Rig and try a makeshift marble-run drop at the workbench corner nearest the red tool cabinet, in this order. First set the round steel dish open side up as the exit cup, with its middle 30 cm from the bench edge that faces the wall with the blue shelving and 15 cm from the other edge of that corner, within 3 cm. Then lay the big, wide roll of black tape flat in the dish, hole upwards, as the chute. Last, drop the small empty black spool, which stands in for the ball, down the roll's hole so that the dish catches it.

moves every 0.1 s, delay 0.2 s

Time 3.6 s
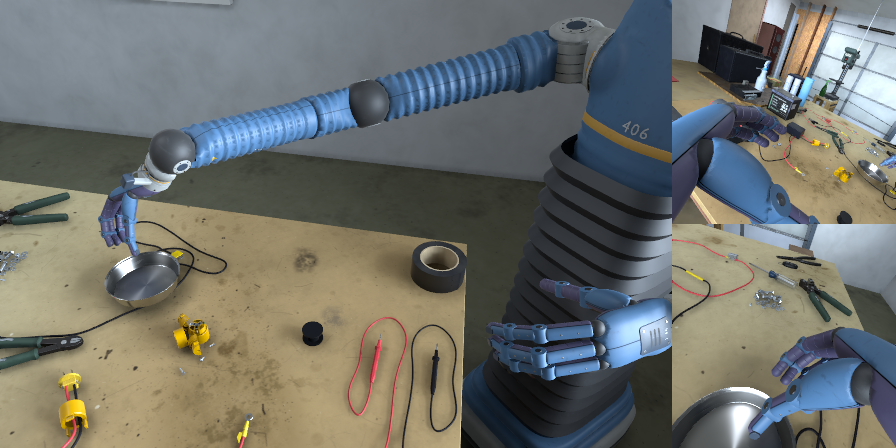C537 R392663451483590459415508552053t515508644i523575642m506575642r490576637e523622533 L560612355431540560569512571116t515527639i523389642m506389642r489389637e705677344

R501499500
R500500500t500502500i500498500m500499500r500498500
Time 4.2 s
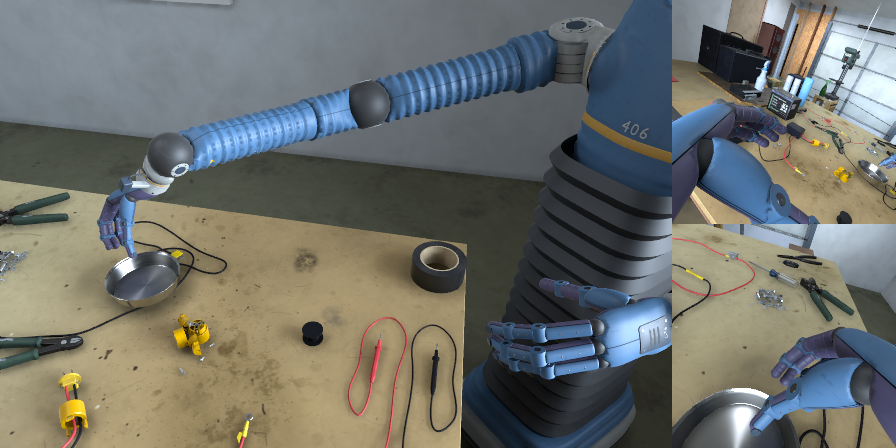C537 R391666450483590459415508552045t515512644i523572642m506573642r490572637e523621531 L560612355431540560569512571116t515527639i523389642m506389642r489389637e705677344

R496522499t499505500i500495500m500496500r500495500
R500516500t499505500i500495500m500496501r500495500
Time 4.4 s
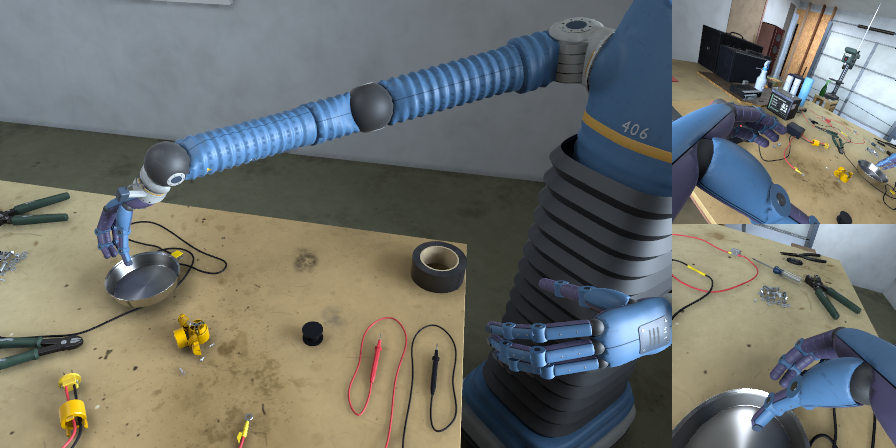C537 R388671448483590459415508552039t515516644i523569642m506570642r490569637e524621525 L560612355431540560569512571116t515527639i523389642m506389642r489389637e705677344

R502508502t500505500i500495500m500496501r500495500 L501497502
Rt500505500i500495500m500495500r500495500
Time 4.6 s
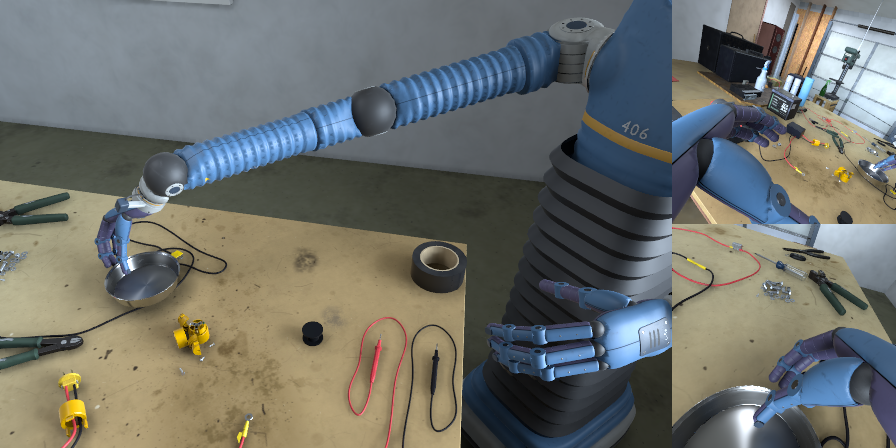C537 R387676448483590459415508552032t515519644i523565642m506568642r490566637e525621520 L560613354431540560569512571116t515527639i523389642m506389642r489389637e705677344

Rt500505500i500495500m500494500r500495500
R503498503t500505500i500495500m500495500r500495500
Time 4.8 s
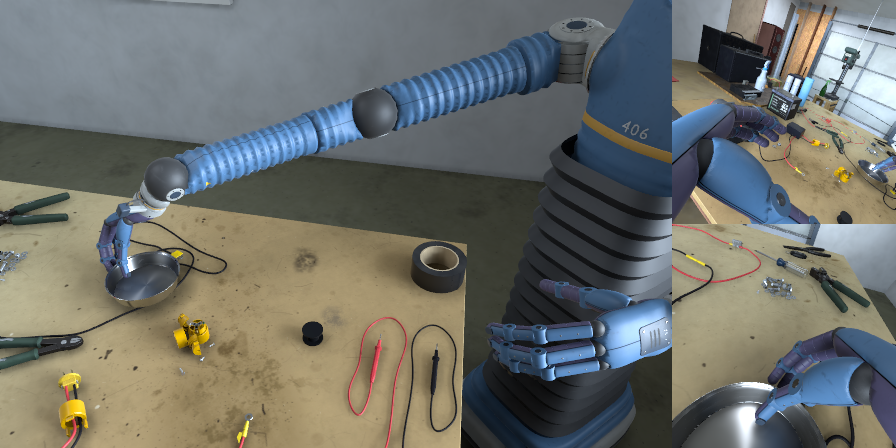C537 R387677448483590459415508552026t515522644i523562642m506565642r490562637e526621518 L560612354431540560569512571116t515527639i523389642m506389642r489389637e705677344

Rt500505500i500495500m500495500r500495500
Rt500504500i500495500m500494500r500495500
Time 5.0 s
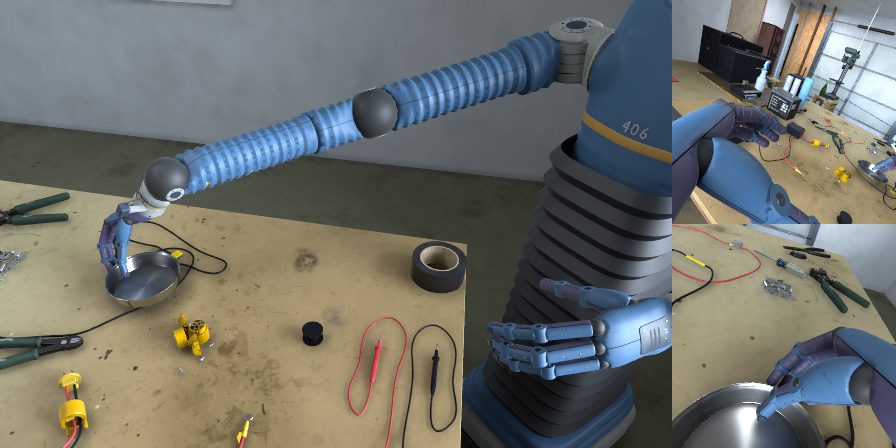C537 R387677448483590459415508552019t515525644i523559642m506561642r490559637e526621518 L560612355431540560569512571116t515527639i523389642m506389642r489389637e705677344

Rt500504500i500495500m500495500r500495500
Rt500504500i500495500m500494500r500495500
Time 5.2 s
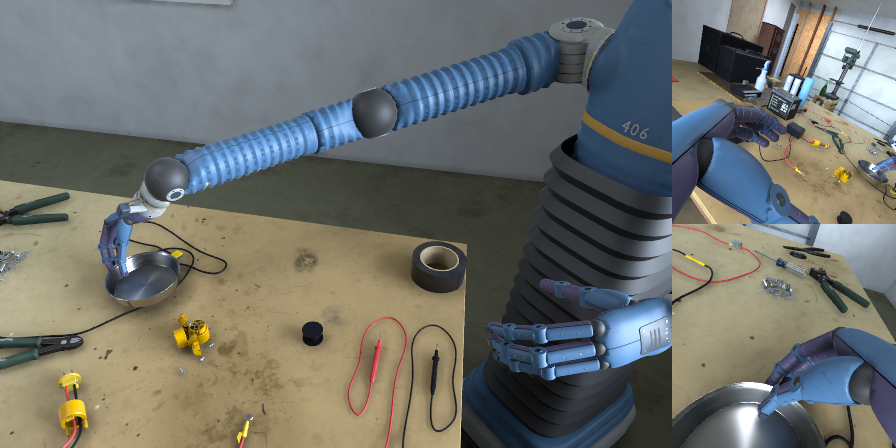C537 R387677448483590459415508552013t515528644i523555642m506558642r490556638e526621518 L560612354431540560569512571116t515527639i523389642m506389642r489389637e705677344

Rt500503499i500494500m500494500r500495500
Rt500503499i500494500m500494500r500495500
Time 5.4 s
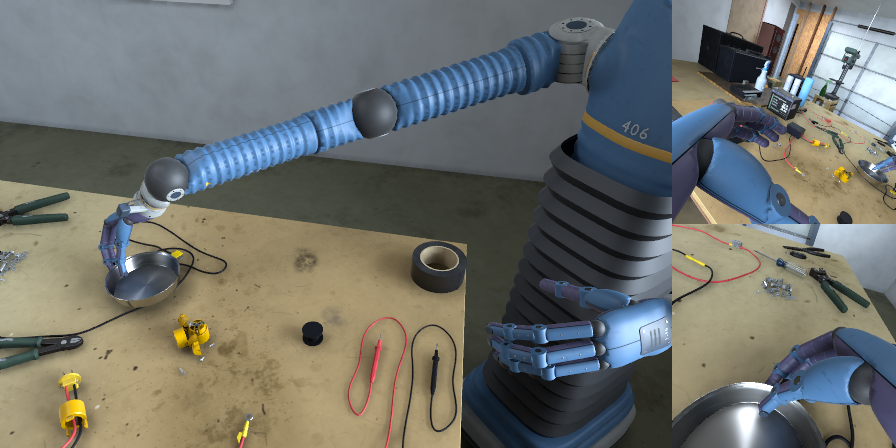C537 R387677448483590459415508552007t515531644i523552642m506554642r490552638e526621518 L560612354431540560569512571116t515527639i523389642m506389642r489389637e705677344

Rt500498500m500494500r500496500
Rt501509500i498495497m500498498r500495500
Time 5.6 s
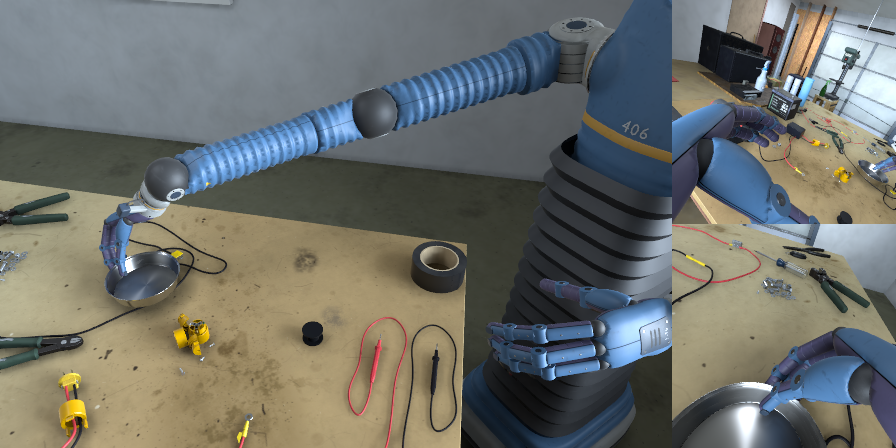C537 R387677448483590459415508552003t515532644i524549643m506550643r490549638e526621518 L560612354431540560569512571116t515527639i523389642m506389642r489389637e705677344

Rt502527497i496487493m499495496
Rt503544490i495481489m499491494
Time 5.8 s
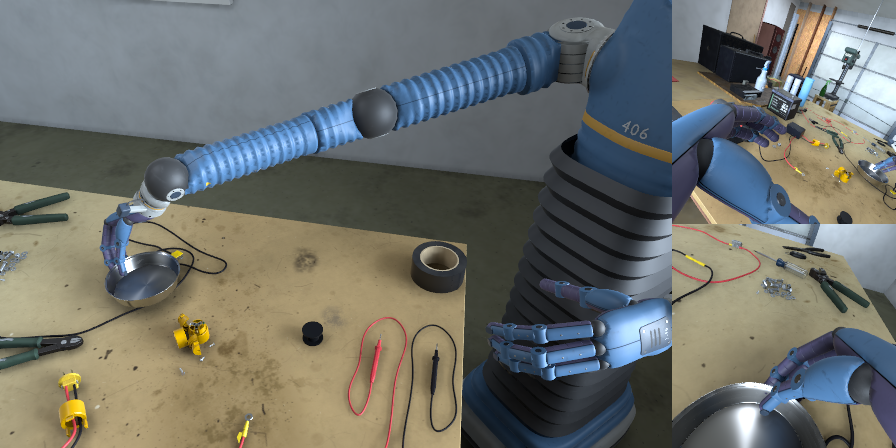C537 R387677448483590459415507552002t515531644i524548643m506548643r490546638e526621518 L560612354431540560569512571116t515527639i523389642m506389642r489389637e705677344

Rt504540490r500494497 L501498502
Rt504529494i498484491m500492495
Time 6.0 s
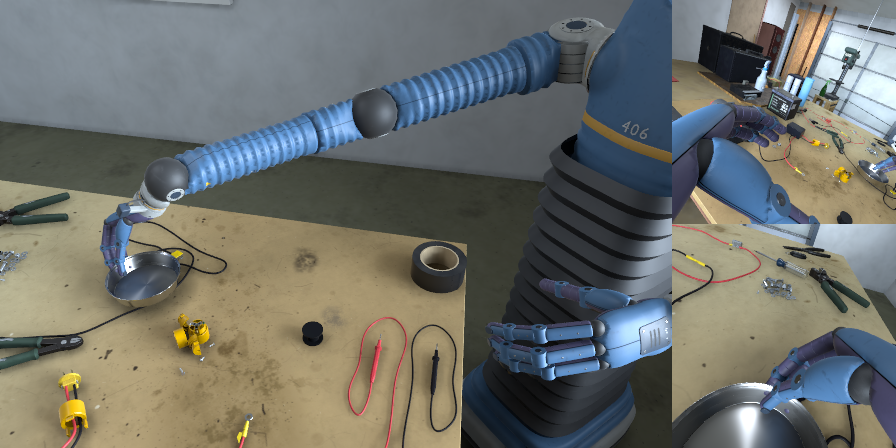C537 R387677448483590459415508552000t514534644i523547642m506548642r490545638e526621518 L560612354431540560569512571116t515527639i523389642m506389642r489389637e705677344

Rt504527495i500483491
Rt504534493i498481489m500491495r501496497
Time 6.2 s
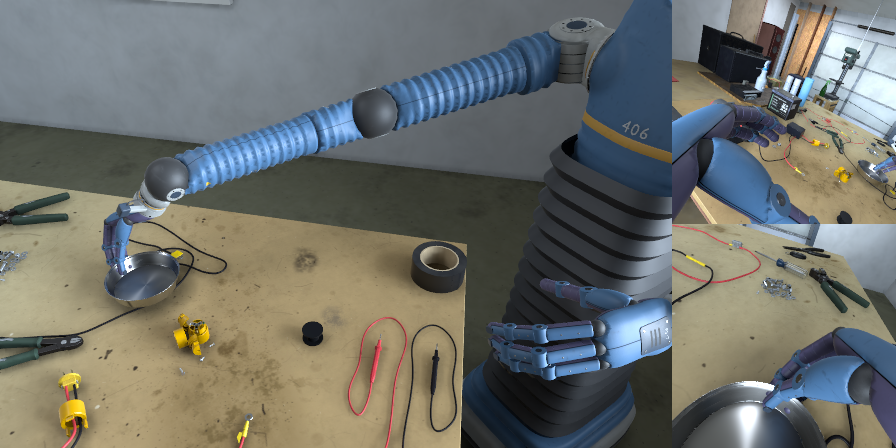C537 R387677448483590459415507552000t513536644i519548642m505549642r489545638e526621518 L560612355431540560569512571116t515527639i523389642m506389642r489389637e705677344

R503492502t504540491i495480489m500490495r501495497
R503484502t504542490i495479488m500489494r501494497
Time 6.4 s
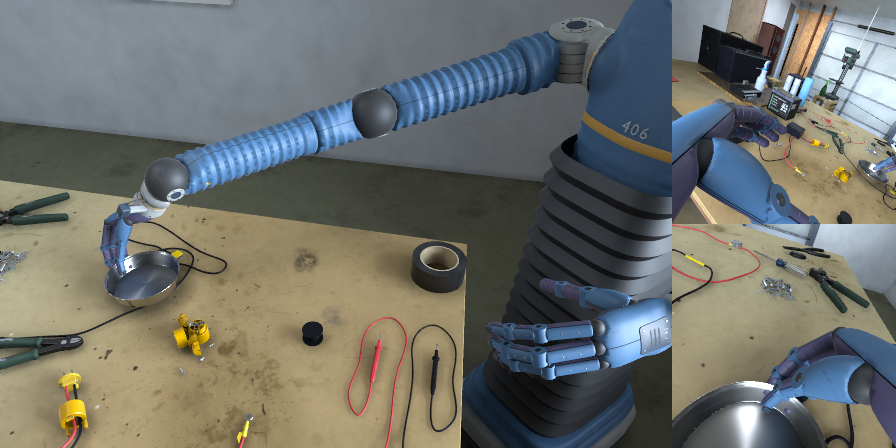C537 R387678448483590459415507552000t514535644i523548642m506548642r489544638e526621518 L560612355431540560569512571116t515527639i523389642m506389642r489389637e705677344

R509478503r501493496
R519478505i496477487r501491495
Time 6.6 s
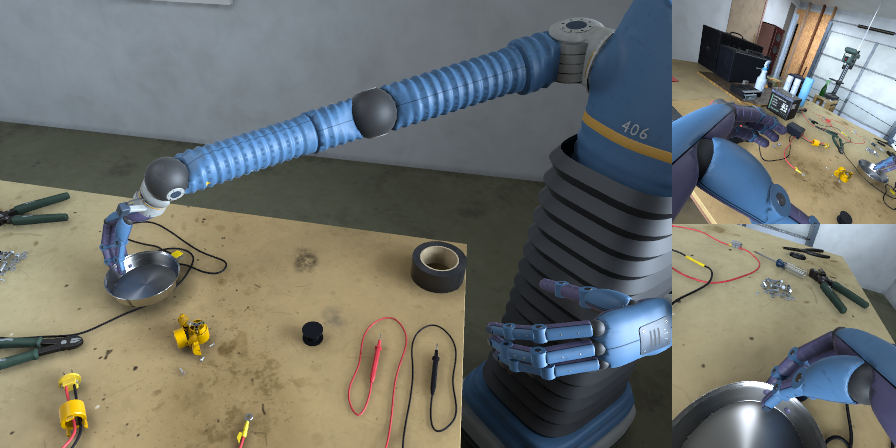C537 R387676448483590459415507552000t514536644i523548642m506549642r489545638e526621519 L560613355431540560569512571116t515527639i523389642m506389642r489389637e705677344

R528480508499499499500
R538486508499498499500e498521548
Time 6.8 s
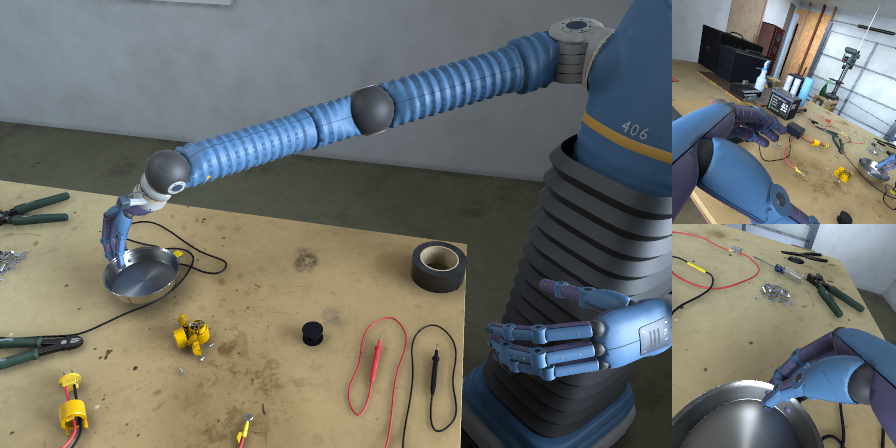C537 R389672448482590459415507552000t514537644i521549642m507549642r489545638e525621523 L560613354431540561569512571116t515527639i523389642m506389642r489389637e705677344

R548493510499497499500
R553498510
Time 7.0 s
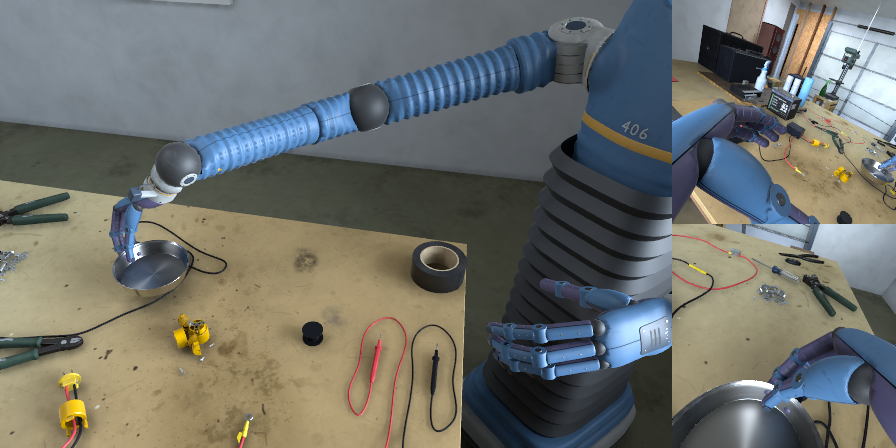C537 R395669449482589459415507551000t514537644i522549642m507549642r489545638e523625535 L560612355431540560569512571116t515527639i523389642m506389642r489389637e705677344

R553497510500497499500
R553498509500497498500
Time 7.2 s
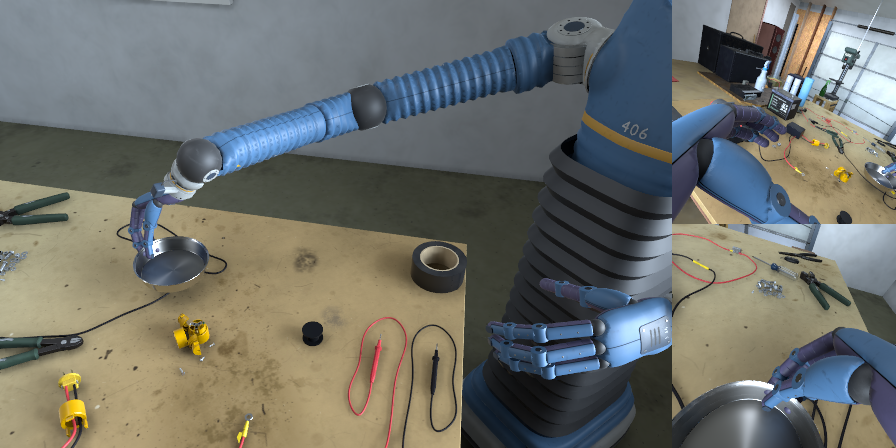C537 R406668451483589459414506550000t514537644i522548642m507549642r489545638e523630547 L560612355431540560569512571116t515527639i523389642m506389642r489389637e705677344

R553497510499497498500
R553498510499497498500e507512533
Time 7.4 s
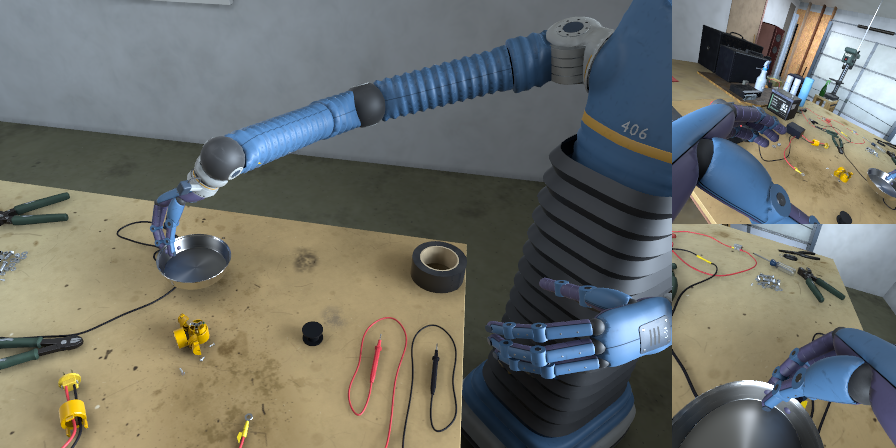C537 R417668453483589459413506549000t514537644i522548642m507549642r489545638e524634558 L560612355431540560569512571116t515527639i523389642m506389642r489389637e705677344

R553498510500497498500e508512530
R553498509
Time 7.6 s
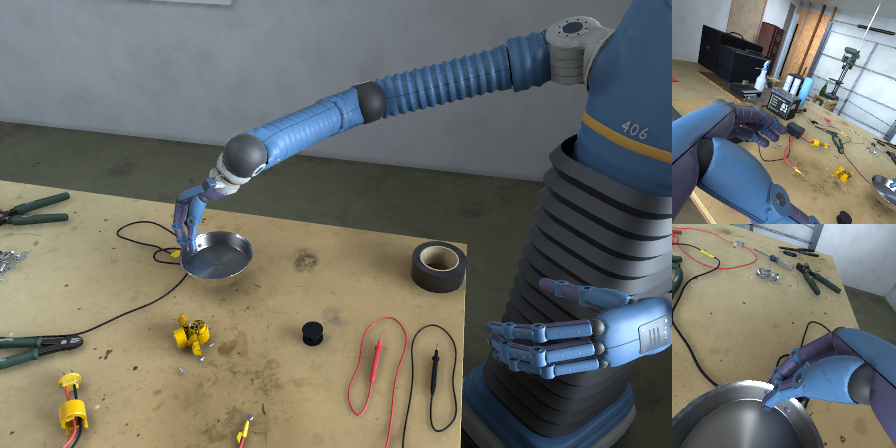C537 R428668455484589458412506547000t514537644i522549642m507549642r489545638e525636567 L560612355431540561569512571116t515527639i523389642m506389642r489389637e705677344

R553498509500498499500
R553498509500497499500
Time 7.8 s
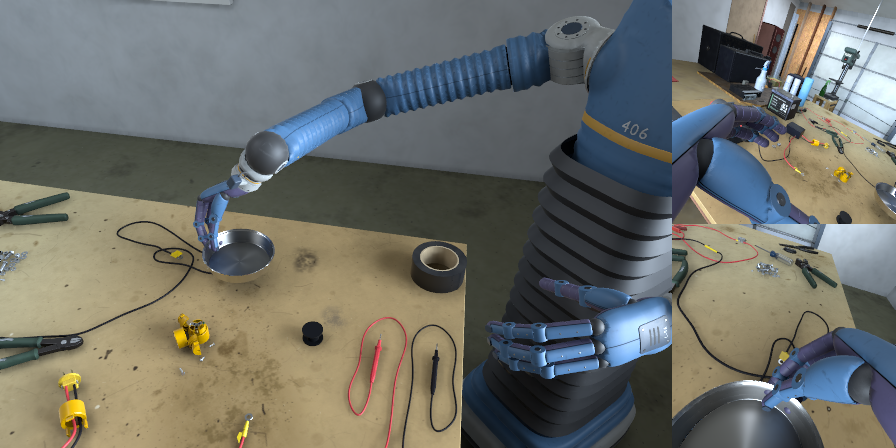C537 R439668457485589458411506546000t514537644i522548642m507549642r489545638e527638575 L560612355431540560569512571116t515527639i523389642m506389642r489389637e705677344

R553497510499497498500
R553497510499497498500
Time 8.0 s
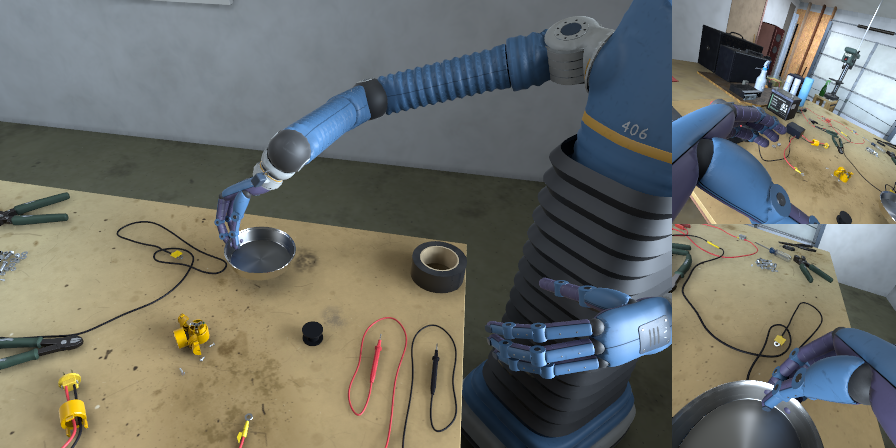C537 R450669459485589458411506545000t514537644i522548642m507549642r489545638e529639581 L560612355431540560569512571116t515527639i523389642m506389642r489389637e705677344

R552498509500497499500
R550499508
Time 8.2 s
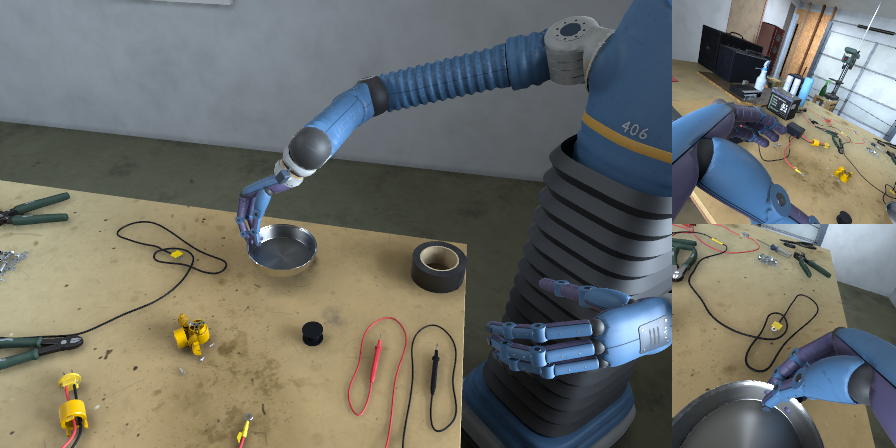C537 R461668460486589457410507543000t514537644i522549642m507549642r489545638e531640587 L560612355431540560569512571116t515527639i523389642m506389642r489389637e705677344

R544500508500498498500
R530504505
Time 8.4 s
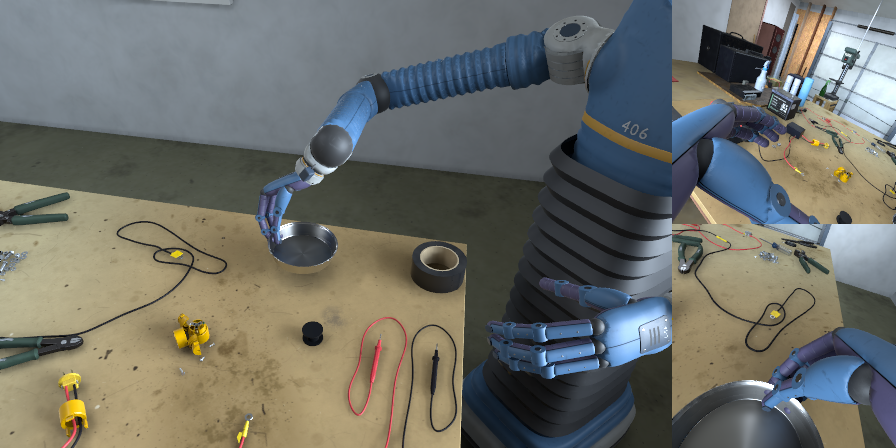C537 R472669462486589457409506541000t514537644i522548642m507549642r489545638e533640592 L560612355431540560569512571116t515527639i523389642m506389642r489389637e705677344

R515509503
R506507501500499499500
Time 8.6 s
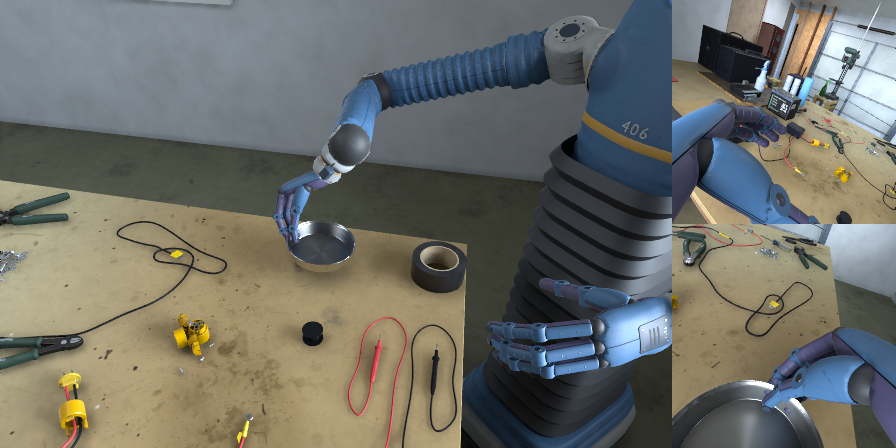C537 R481669464487589457409507540000t514537644i522548642m507549642r489545638e534641596 L560612355431540560569512571116t515527639i523389642m506389642r489389637e705677344

hold
hold
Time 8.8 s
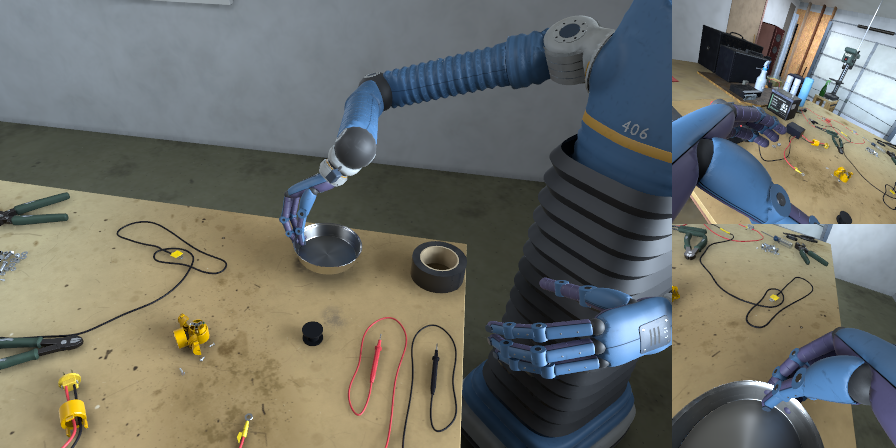C537 R483672464488589457409507540000t514537644i522549642m507549642r489545638e535642597 L560612355431540560569512571116t515527639i523389642m506389642r489389637e704677344

Ri496478488
hold
hold
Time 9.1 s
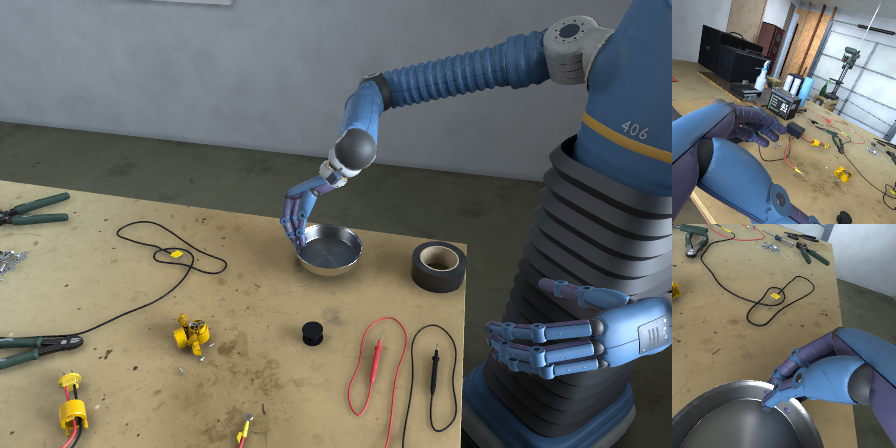C537 R483672464488590457408507539000t514537644i522549642m507549642r489545638e535642598 L560612355431540560569512571116t515527639i523389642m506389642r489389637e704677344

R501496500i494480489
R502496500
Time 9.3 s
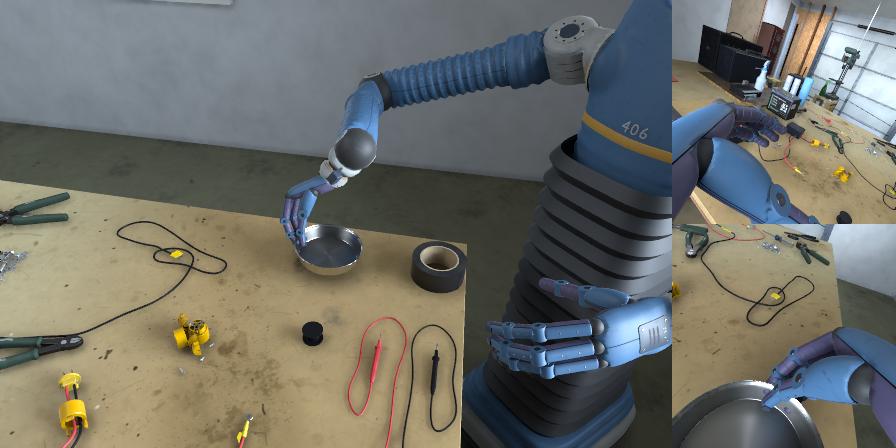C537 R483672464488590457408507539000t515537644i524548642m507549642r489545638e535642598 L560612355431540560569512571116t515527639i523389642m506389642r489389637e704677344

R502496501
Rt505541489i490484491
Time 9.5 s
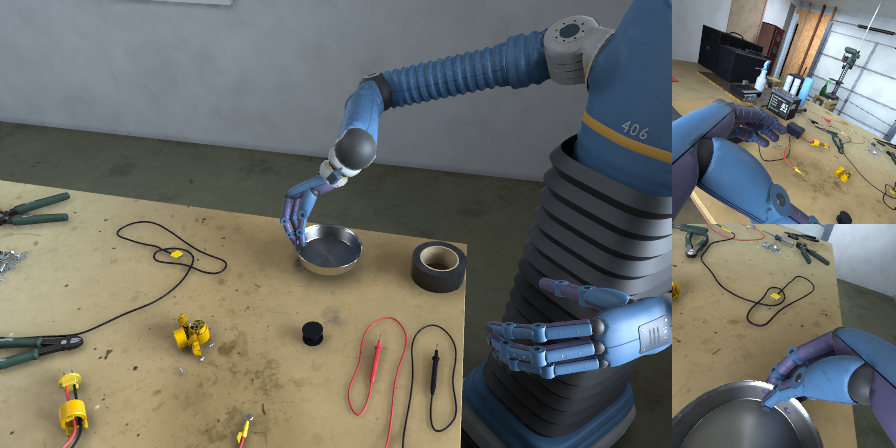C537 R483672464488590457408507539000t515537644i526548642m507549642r489545638e535642598 L560612355431540560569512571116t515527639i523389642m506389642r489389637e704677344

hold
Ri493481489r501490494
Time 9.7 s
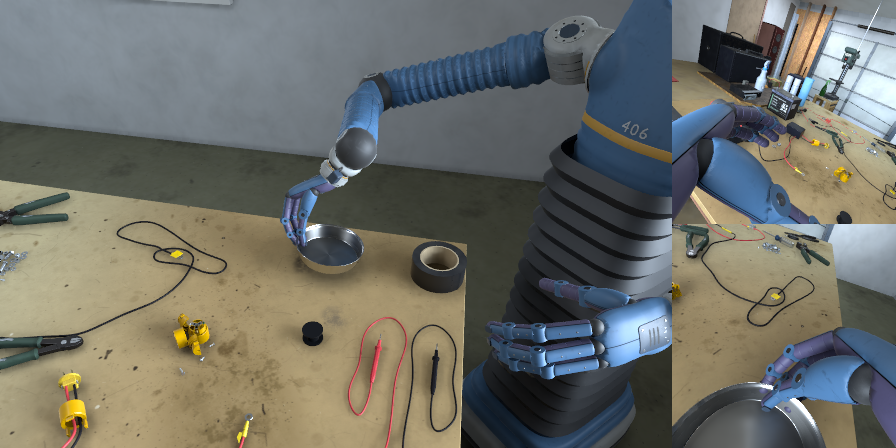C537 R483672464488590457408507539000t514536644i529546642m507549642r489546639e535642598 L560612355431540560569512571116t515527639i523389642m506389642r489389637e704677344

R501500500499500499500i498476486r501492496
R501506498499501498500i500473485r501495498
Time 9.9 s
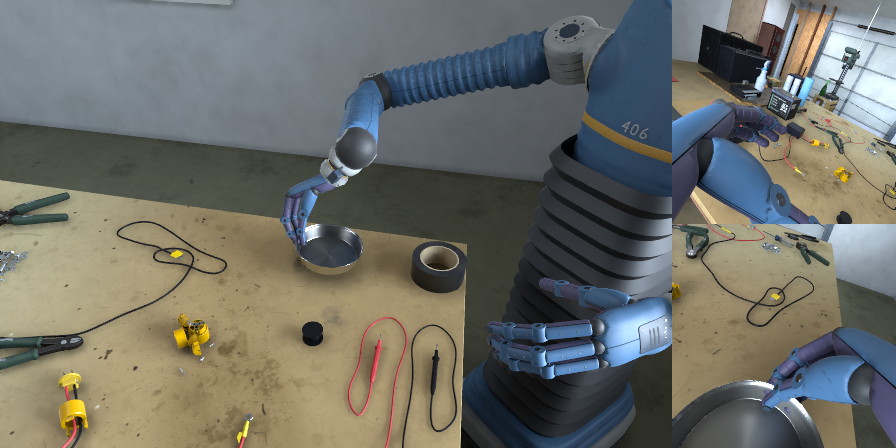C537 R483672464488590457408507539000t514537644i520549643m507549642r489544638e535642598 L560612355431540560569512571116t515527639i523389642m506389642r489389637e705677344

R502510498
R502511499i496476486r501495497
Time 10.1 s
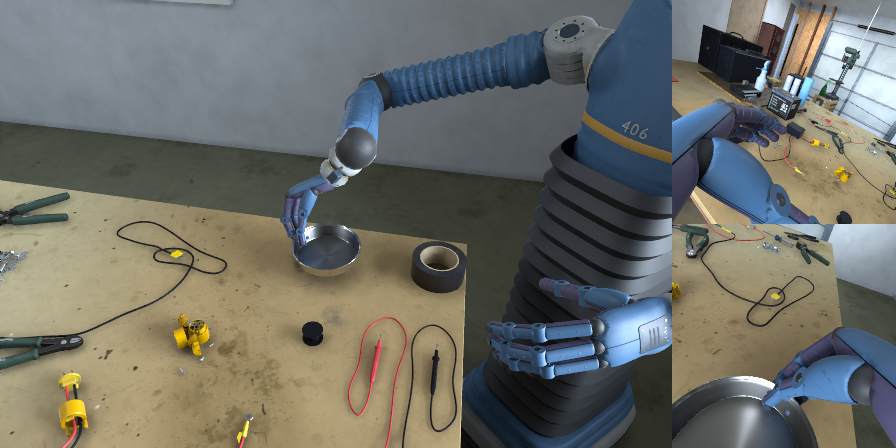C537 R483672464489589457408507539000t515537644i518550643m506549642r489542636e535642598 L560612355431540560569512571116t515527639i523389642m506389642r489389637e704677344

R501509500t503540489i496477487
hold
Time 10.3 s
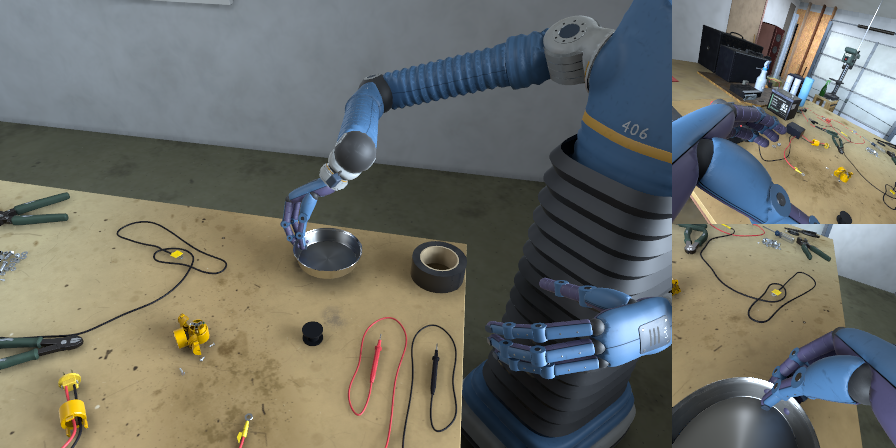C537 R483675463489589457409509540000t516537644i522549643m507549642r490543638e535643597 L560612355431540560569512571116t515527639i523389642m506389642r489389637e705677344

R501499501
hold
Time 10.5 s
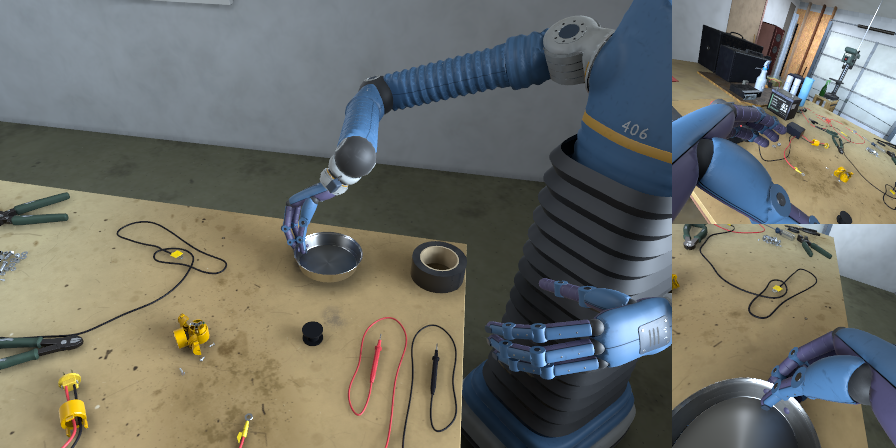C537 R483677463489589457409508540000t516537644i523549643m507549642r490544638e536644597 L560612355431540560569512571116t515527639i523389642m506389642r489389637e704677344

hold
R501498500500500500500t501522497i498487494m499494497r500496498
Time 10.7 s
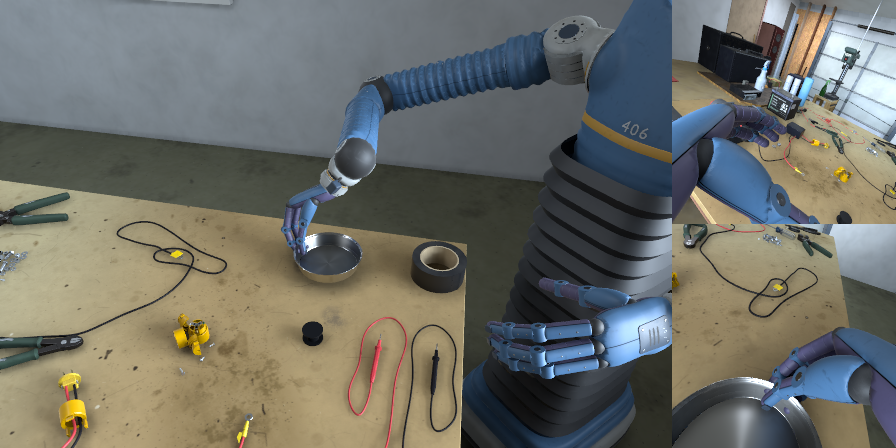C537 R483677463489589457409509540000t516537644i522549643m507549642r490544637e536644597 L560612355431540560569512571116t515527639i523389642m506389642r489389637e704677344

Rt500502500i500499500m500499500r500499500
R501498501t500499500i500501500m500501500r500501500
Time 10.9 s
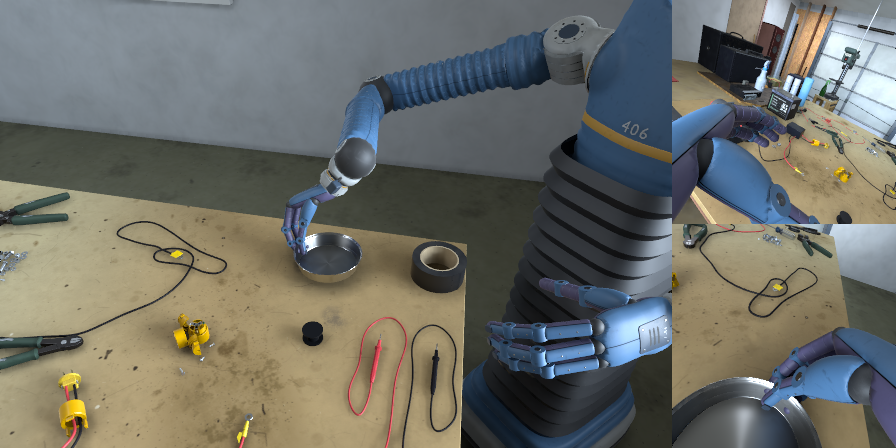C537 R483677463489589457409509540000t516537644i522549643m507549642r490544637e536644597 L560612355431540560569512571116t515527639i523389642m506389642r489389637e704677344

hold
Rt499500500i500500499m500501499r500501500
